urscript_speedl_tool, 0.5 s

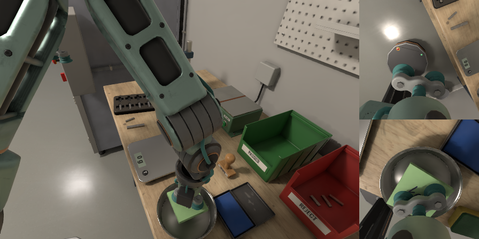R 43 433 222, 0 100 0, 95 0 -32, 0. L -325 211 504, 0 100 0, 95 0 -32, 40. Camera 501, 3 63 78, 100 -5 0

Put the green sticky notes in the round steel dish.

speedl(in_tool([-0.004, 0.006, 0.019, 0.00, 0.00, 0.00]), a=5) # right
rq_move(255) # right
speedl(in_tool([0.000, 0.000, 0.000, 0.00, 0.00, 0.00]), a=5) # left
rq_move(0) # left
